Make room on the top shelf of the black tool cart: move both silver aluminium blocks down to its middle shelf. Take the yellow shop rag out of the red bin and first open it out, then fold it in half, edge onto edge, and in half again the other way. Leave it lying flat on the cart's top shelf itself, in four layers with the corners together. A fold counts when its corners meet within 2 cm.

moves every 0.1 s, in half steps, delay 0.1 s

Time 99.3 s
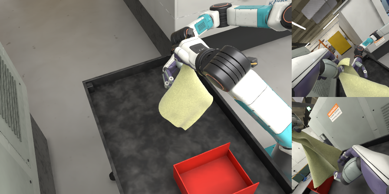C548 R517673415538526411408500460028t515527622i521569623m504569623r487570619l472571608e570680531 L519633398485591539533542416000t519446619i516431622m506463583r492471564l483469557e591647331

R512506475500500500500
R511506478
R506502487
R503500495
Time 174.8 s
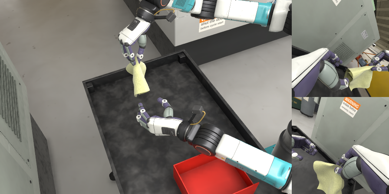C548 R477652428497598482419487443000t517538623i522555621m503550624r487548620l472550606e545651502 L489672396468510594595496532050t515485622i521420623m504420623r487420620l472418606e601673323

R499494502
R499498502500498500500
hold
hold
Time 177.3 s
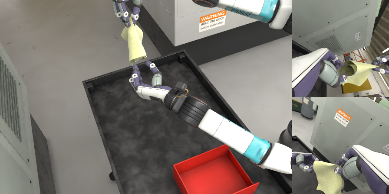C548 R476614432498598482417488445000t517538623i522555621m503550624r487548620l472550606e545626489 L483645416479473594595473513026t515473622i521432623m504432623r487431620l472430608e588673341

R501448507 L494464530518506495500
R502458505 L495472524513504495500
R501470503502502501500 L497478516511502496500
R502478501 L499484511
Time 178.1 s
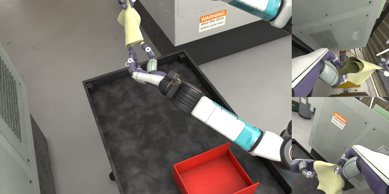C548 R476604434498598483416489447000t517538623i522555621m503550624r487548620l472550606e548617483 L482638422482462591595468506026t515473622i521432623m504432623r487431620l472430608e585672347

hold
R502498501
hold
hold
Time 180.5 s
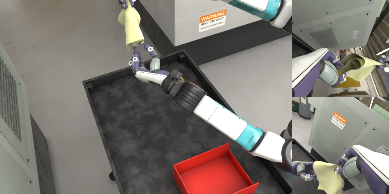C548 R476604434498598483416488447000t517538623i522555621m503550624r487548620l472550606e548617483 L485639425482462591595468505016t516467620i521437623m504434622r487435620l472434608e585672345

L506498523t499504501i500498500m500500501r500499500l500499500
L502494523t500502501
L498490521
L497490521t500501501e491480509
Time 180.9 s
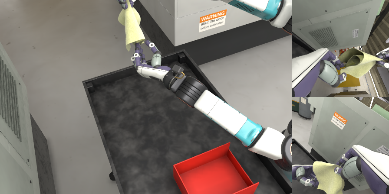C548 R476604434498598483416489447000t517538623i522555621m503550624r487548620l472550606e548617483 L485638430482462591595468505020t515470622i521436623m504434623r487435620l472433608e584668346

L498490521e491480509
L498490521e493482510
L498492517e493484510
L499494511e497488505
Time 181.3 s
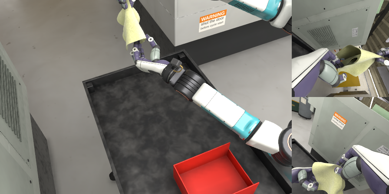C548 R476604434498598483416488447000t517538623i522555621m503550624r487548620l472550606e548617483 L484636435482462591595468505020t515470622i521435623m504434623r487435620l472433608e582665348

Le499494502
hold
Lt500498500m500503500r500503500l501502500
Lt500494500i500503500m500506500r500506500l501505500
Lm500506500l500505500
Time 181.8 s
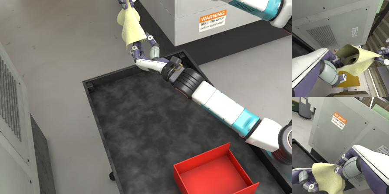C548 R476604434498598483416489447000t517538623i522555621m503550624r487548620l472550606e548617483 L484636435482462591595468505019t515469622i521435623m504436623r487436620l472434608e582664349

Lt500495500i500504500m500506500r500506500l500506500
Lt500496500i500504500m500506500r500506500l500506500
Lt500496500i500505499m500506500r500506500l500506499
Lt500496500i500505499m500506500r500506500l500506499
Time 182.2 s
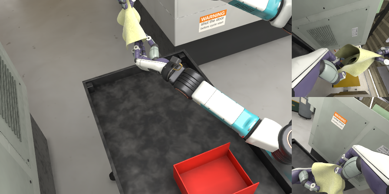C548 R476604434498598483416489447000t517538623i522555621m503550624r487548620l472550606e548617483 L484636435482462591595468505006t515463622i521440622m504444623r487444620l472442608e582664349

Lt500495500i500505499m500506500r500506500
Lt500495500i500504499m500506500r501506500l500501500
Lt500495500i500504499
Lt500493499i500504499m500504499l500503500
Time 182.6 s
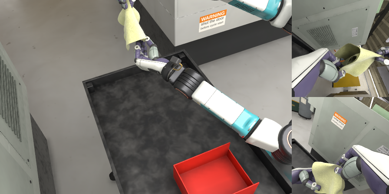C548 R476604434498598483416488447000t517538623i522555621m503550624r487548620l472550606e548617483 L484636435482462591595468505000t515460623i521445621m504450624r487451620l472446607e582664349

Lt500496499i500504499l500504499
Lt500497498
Li500505498
hold
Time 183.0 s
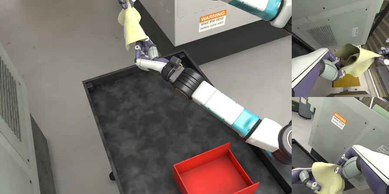C548 R476604434498598483416488447000t517538623i522555621m503550624r487548620l472550606e548617483 L484636435482462591595468505000t515460623i521446621m504451624r488452620l472450606e582664349

Li500504499
Lt500497499i500498501
Li499494502
Li499498501
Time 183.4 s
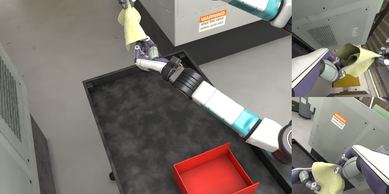C548 R476604434498598483416489447000t517538623i522555621m503550624r487548620l472550606e548617483 L484636435482462591595468505000t515461623i522446621m504451624r488452620l472450606e582664349

Li500503499
hold
hold
hold
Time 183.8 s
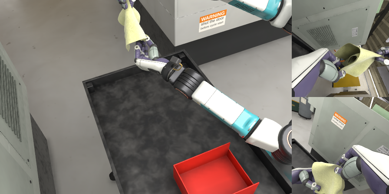C548 R476604434498598483416489447000t517538623i522555621m503550624r487548620l472550606e548617483 L484636435482462591595468505000t515461623i522446621m504451624r488452620l472450606e582664349

hold
hold
L500500500
L498500499
Li499498501
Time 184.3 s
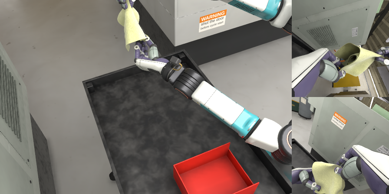C548 R476604434498598483416489447000t517538623i522555621m503550624r487548620l472550606e548617483 L484636435482462591595468505000t515461623i522446621m504451624r488452620l472450606e582665349

L503498499t501489496i499501500m500504498
Lt502482492i499506498m501506496
Lt503476489i499510497m501508496
L501498503
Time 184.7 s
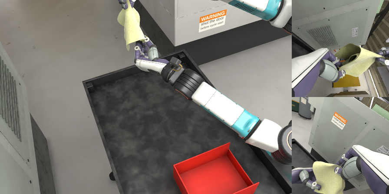C548 R476604434498598483416489447000t517538623i522555621m503550624r487548620l472550606e548617483 L484636435482462591595468505000t515459622i521445621m504452623r488452620l472450606e582665349

hold
hold
hold
L502498496
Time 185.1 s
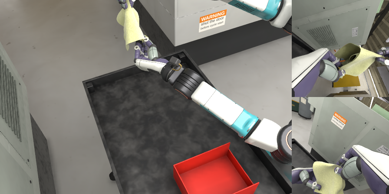C548 R476604434498598483416489447000t517538623i522555621m503550624r487548620l472550606e548617483 L484636435482462591595468505000t515458622i520445621m504452624r488452620l472450606e582665349

hold
hold
hold
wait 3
R505500503498502499500 L501496498496500503500
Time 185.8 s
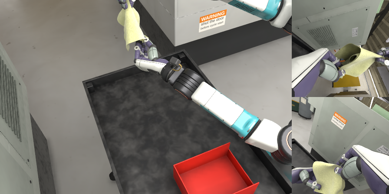C548 R476604434498598483416489447000t517538623i522555621m503550624r487548620l472550606e548617483 L484636435482462591595468505000t515458622i520445621m504452624r488452620l472450606e582665349

R508502506496502498500 L502494496490502506500
R512502512493504496500 L503492495482504509500
R517504515491506496500 L504490491477504511500
R523506518491508496500 L505486489472506515500
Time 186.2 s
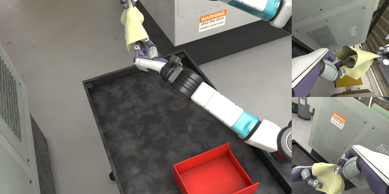C548 R478604435499598479415488449000t517538623i522555621m503550624r487548620l472550606e547620488 L484635434486470594596474506000t515458622i520445621m504452624r488452620l472450606e582666349

R527506522491508496500 L504484487467508517500
R530506526487508494500 L506484487462508519500
R532506527486510493500 L508478488458508522500e496456494
R531508524488510492500 L507478486458508522500
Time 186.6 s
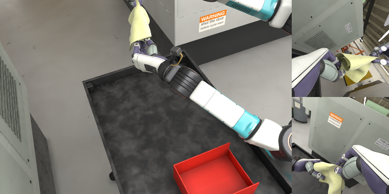C548 R484606441501596470411487457000t517538623i522555621m503550624r487548620l472550606e548627498 L486633432494495600599489506000t515458622i520445621m504452624r488452620l472450606e582660349

R530512521488510492500e511526546 L506482483458508522500
R527514518487510491500e512526544 L506482483458508522500
R527514518487510491500 L506478487458508522500
R527516513486510493500 L506478487458508522500
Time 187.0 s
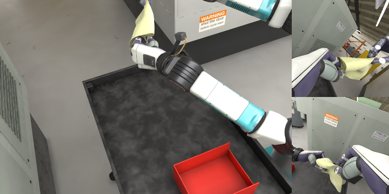C548 R490609445504592461407489465000t517538623i522555621m503550624r487548620l472550606e550633507 L487630428498527596600507500000t515458622i520445621m504452623r488452620l472450606e581651349

R527518513487510494500 L508482488458508522500
R525520512488510492500 L509482491456508521500
R525524508487510491500 L509480491456508521500
R523526502486512493500 L510480489458508522500
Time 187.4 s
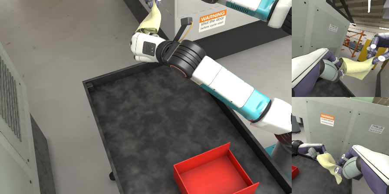C548 R496613447505587452404491474000t517538623i522555621m503550624r487548620l472550606e553639515 L488627425497556583597521489000t515458622i520445621m504452623r488452620l472450606e581640351

R522528500487512494500 L510482489459508520500
R521530497488510492500 L510482489458508522500
R519530494487510491500 L509482491458508522500i500511496
R518534491486510493500 L509484491458508522500e507456508
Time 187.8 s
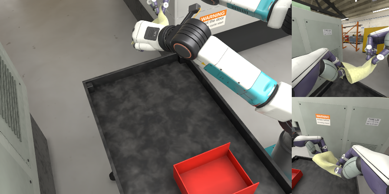C548 R501620446505582443402494483000t517538623i522555621m503550624r487548620l472550606e556645522 L490624421490579561591531474000t515458622i521445621m504453623r488452620l472450606e582631353

R518536491487510494500 L509484491458508522500e511456505
R518534491488510492500 L511484492459506520500t502478489
R516530490488508492500 L511486492463506517500
R513526491489508495500 L508488493468506515500
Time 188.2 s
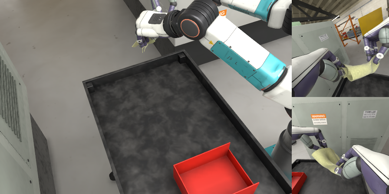C548 R504627443504575434400498492000t516538623i522555621m502551624r487548620l472550606e561650528 L492622419479591535584535459000t516458622i522444621m504453623r488452620l472450606e584623354

R512524493493506496500 L507490495473506514500
R512518495495504497500 L506490496479504512500
R508512497496504498500 L504494495485502508500
R503506499t501516492i499496498m502497497r500505501l499505501
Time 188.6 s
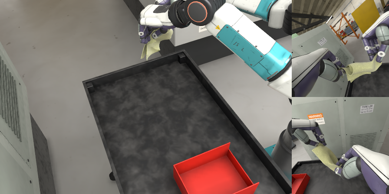C548 R507632442503571430400500496000t516538623i522555621m502551625r487548620l472550606e563652531 L492620417471594518579534449000t516458622i522444621m504453623r488452620l472450606e585620355

R503502499499500497500t499499497i499507501m501510500r499515501l499512502
Rt499487499i499514502m501517499r499522500l500519502 L500498500500500500500
Rt499485500i500515501m501516499r500517499 L500498500
Rm501512499r501509499l501508500
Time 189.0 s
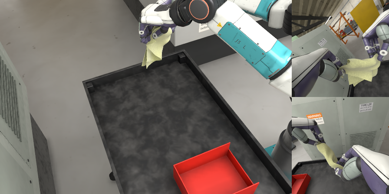C548 R507632442503570429400502497017t515532621i521565623m504564624r486565621l471564608e563652531 L492620417471594516579533448000t516458622i522444621m504453623r488452620l472450606e585620355

Rt500495500i500504500m500505499r501504499l501506500
Rl501505500
hold
hold
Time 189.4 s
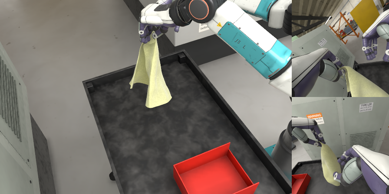C548 R507632442503571429400502497032t515524622i521571623m504571623r487572619l473573608e563652531 L492620417471594516579533448000t516458622i522444621m504453623r488452620l472450606e585620355

hold
hold
hold
L503496499495502502500
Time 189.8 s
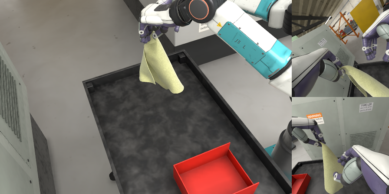C548 R507632442503571429400502497032t515524622i521571623m504571623r487572619l473573608e563652531 L492620417471594516579533448000t516458622i522444621m504453623r488452620l472450606e585620355

R500500500 L504496497491504505500
R502502501497504501500 L504494495488504507500
R504506500495508502500 L505494494482504509500
R506510501492510503500 L508492493477506511500
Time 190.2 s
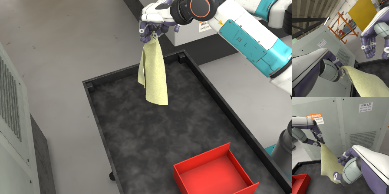C548 R507633441502570428400501499032t515524622i521571623m504571623r487572619l473573608e565652532 L493619416467594509576532444000t516458622i522444621m504453623r488452620l472450606e586618355

R506512501489514504500 L509492491474506512500
R506516501485518504500 L509492491471508513500
R508520502482522505500 L510490489471508515500
R511524501479524506500 L512490490471508515500
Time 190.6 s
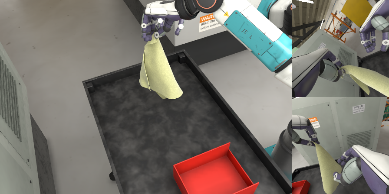C548 R507636441491562422401499511032t515524622i521571623m504571623r487572619l473573608e571654537 L494618413459591492570526434000t516458622i522444621m504453623r488452620l472450606e588615354

R512524499478524505500 L510490489469508514500
R510524498478524505500 L510492489469510514500
R509524500479524506500 L510492489469510514500e513482491
R510522498482522505500 L511492487471508515500e514480489
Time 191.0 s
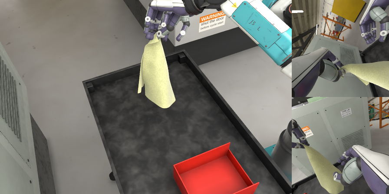C548 R509641441473548417404498530032t515524622i521571623m504571623r487572619l473573608e577654542 L496616410448582475563517424000t516458622i522444621m504453623r488452620l472450606e590612352

R509516500485518504500 L510492489471508515500
R505514498488514503500 L510494489469508514500
R504510500490512502500 L510494489469508514500
R503504499 L510494489471508515500
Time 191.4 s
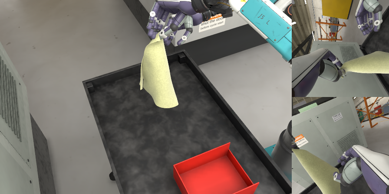C548 R510645441461538416409500542032t515524622i521571623m504571623r487572619l473573608e578655543 L497614407438568461557504418000t516458622i522444621m504453623r488452620l472450606e593609350

L511494487471508515500
L509494487469508514500
R502500501 L508494488470508512500
L510494489472508511500
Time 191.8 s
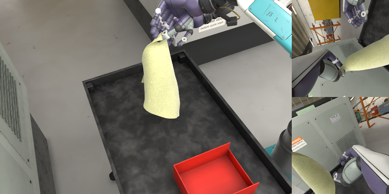C548 R510645441460537416410500543032t515524622i521571623m504571623r487572619l473573608e578655543 L499612404428550451551491415000t516457622i522444621m504453623r488452620l472450606e595607347

L509494491477508511500
L506496492480506510500
L504498493483504507500
L504496495488504505500e510492494
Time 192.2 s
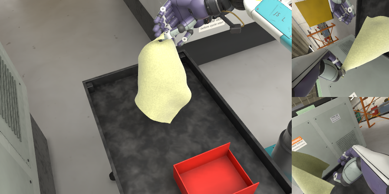C548 R510645441460537416410500543032t515524622i521571623m504571623r487572619l473573608e578655543 L500611402422535448548479415000t516457622i522444621m504453623r488452620l472450606e597606345

L504496495491502505500
hold
hold
hold
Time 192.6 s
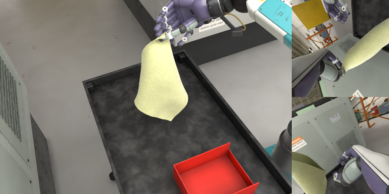C548 R510645441460537416410500543032t515524622i521571623m504571623r487572619l473573608e578655543 L500610401421530447548476415000t516457622i522444621m504453623r488452620l472450606e598605344

hold
hold
hold
hold
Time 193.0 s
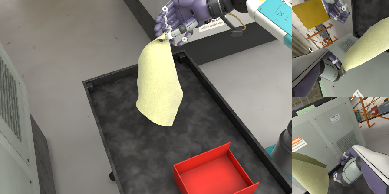C548 R510645441460537416410500543032t515524622i521571623m504571623r487572619l473573608e578655543 L500610401421530447548476415000t516457622i522444621m504453623r488452620l472450606e598605344

hold
hold
hold
hold
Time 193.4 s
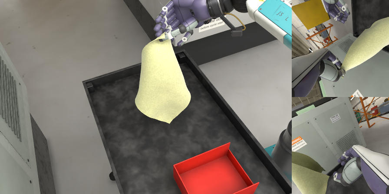C548 R510645441460537416410500543032t515524622i521571623m504571623r487572619l473573608e578655543 L500610401421530447548476415000t516457622i522444621m504453623r488452620l472450606e598605344

hold
hold
hold
hold
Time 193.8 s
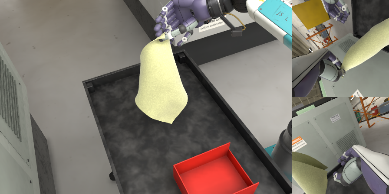C548 R510645441460537416410500543032t515524622i521571623m504571623r487572619l473573608e578655543 L500610401421530447548476415000t516457622i522444621m504453623r488452620l472450606e598605344

hold
hold
hold
hold
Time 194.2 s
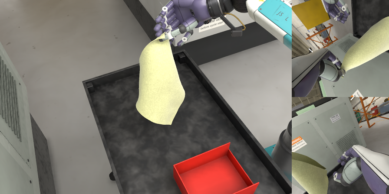C548 R510645441460537416410500543032t515524622i521571623m504571623r487572619l473573608e578655543 L500610401421530447548476415000t516457622i522444621m504453623r488452620l472450606e598605344

hold
hold
hold
hold
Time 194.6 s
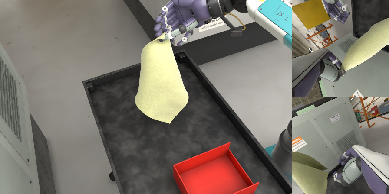C548 R510645441460537416410500543032t515524622i521571623m504571623r487572619l473573608e578655543 L500610401421530447548476415000t516457622i522444621m504453623r488452620l472450606e598605344

hold
hold
hold
hold
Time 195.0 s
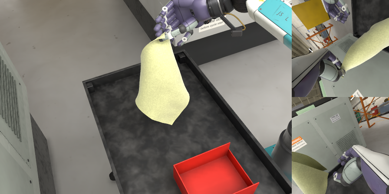C548 R510645441460537416410500543032t515524622i521571623m504571623r487572619l473573608e578655543 L500610401421530447548476415000t516457622i522444621m504453623r488452620l472450606e598605344

hold
hold
hold
hold
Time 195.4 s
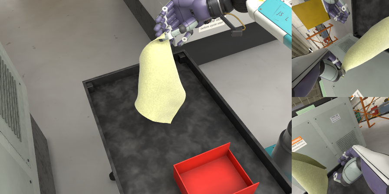C548 R510645441460537416410500543032t515524622i521571623m504571623r487572619l473573608e578655543 L500610401421530447548476415000t516457622i522444621m504453623r488452620l472450606e598605344

hold
hold
hold
hold
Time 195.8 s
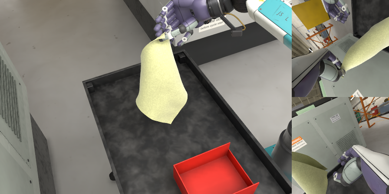C548 R510645441460537416410500543032t515524622i521571623m504571623r487572619l473573608e578655543 L500610401421530447548476415000t516457622i522444621m504453623r488452620l472450606e598605344

hold
hold
hold
hold
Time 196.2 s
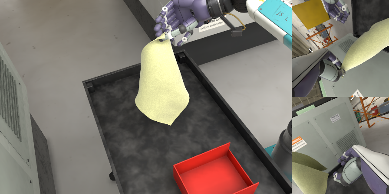C548 R510645441460537416410500543032t515524622i521571623m504571623r487572619l473573608e578655543 L500610401421530447548476415000t516457622i522444621m504453623r488452620l472450606e598605344

hold
hold
hold
hold
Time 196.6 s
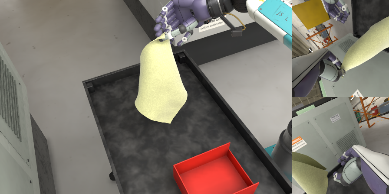C548 R510645441460537416410500543032t515524622i521571623m504571623r487572619l473573608e578655543 L500610401421530447548476415000t516457622i522444621m504453623r488452620l472450606e598605344

hold
hold
hold
hold
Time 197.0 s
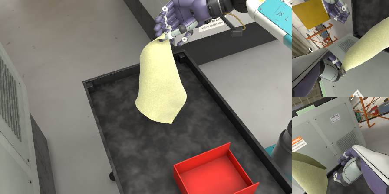C548 R510645441460537416410500543032t515524622i521571623m504571623r487572619l473573608e578655543 L500610401421530447548476415000t516457622i522444621m504453623r488452620l472450606e598605344

hold
hold
hold
hold
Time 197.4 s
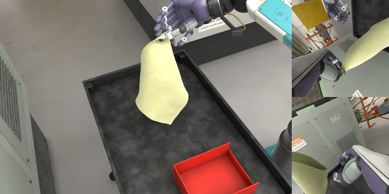C548 R510645441460537416410500543032t515524622i521571623m504571623r487572619l473573608e578655543 L500610401421530447548476415000t516457622i522444621m504453623r488452620l472450606e598605344

hold
hold
hold
hold
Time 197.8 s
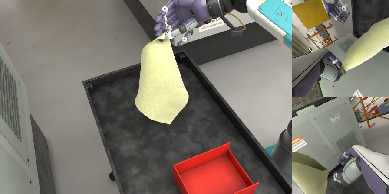C548 R510645441460537416410500543032t515524622i521571623m504571623r487572619l473573608e578655543 L500610401421530447548476415000t516457622i522444621m504453623r488452620l472450606e598605344

hold
hold
hold
hold
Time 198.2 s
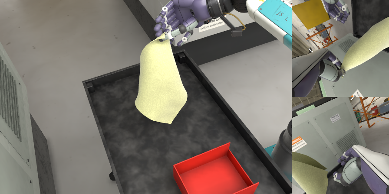C548 R510645441460537416410500543032t515524622i521571623m504571623r487572619l473573608e578655543 L500610401421530447548476415000t516457622i522444621m504453623r488452620l472450606e598605344

hold
hold
hold
hold
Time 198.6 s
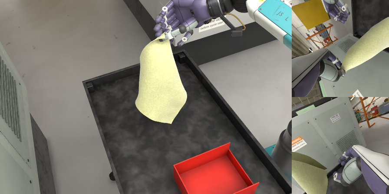C548 R510645441460537416410500543032t515524622i521571623m504571623r487572619l473573608e578655543 L500610401421530447548476415000t516457622i522444621m504453623r488452620l472450606e598605344

hold
hold
hold
hold
